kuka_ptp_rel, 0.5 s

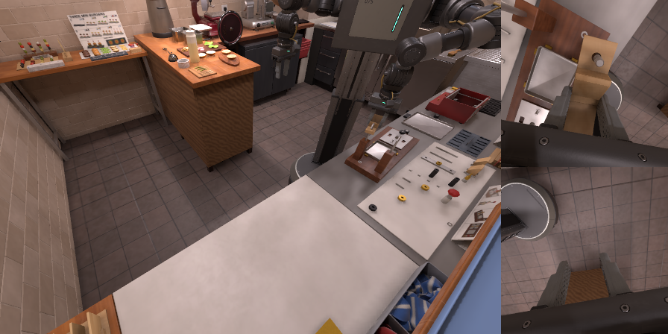R joints 112 53 -112 124 -79 8 96, 432 -350 1182, 0 0 -100, 89 -45 0, 42. L joints 93 14 -111 99 -70 0 -18, 495 111 1066, 0 1 -100, -23 -97 -1, 35. Torso joints 938. Base. Camera 1437 -86 1580, -65 -27 -71, -39 92 0

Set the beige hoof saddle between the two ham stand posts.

R: PTP_REL {A1 0.20, A2 -0.07, A3 0.07, A4 -0.11, A5 -0.14, A6 0.28, A7 -0.04}
L: PTP_REL {A1 6.02, A2 0.30, A3 0.29, A4 2.93, A5 -0.54, A6 5.09, A7 2.42}
L: GRIP(25.8)
SET_torso({t1 -1.9})
